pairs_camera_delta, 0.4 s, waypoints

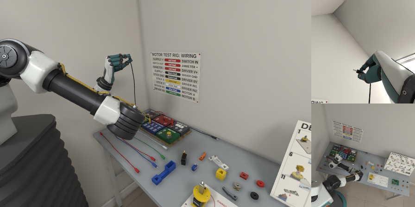R -125 -208 677, 89 -44 14, -24 -70 -67, 2, tips 14 31 126, 16 53 126, 6 45 63, -10 43 55, -22 41 51. Base. Camera 580, -7 -91 -41

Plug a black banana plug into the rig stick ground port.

position x=-1 y=+0 z=+0 grip=-2 thumb thumb_x=+2 thumb_y=+14 thumb_z=-4 index index_x=+2 index_y=-11 index_z=-4 middle middle_x=+0 middle_y=+0 middle_z=+0 ring ring_x=+0 ring_y=+0 ring_z=+0 little little_x=+1 little_y=-1 little_z=+1 | base forward=+0 left=+0 turn_left=+0.0
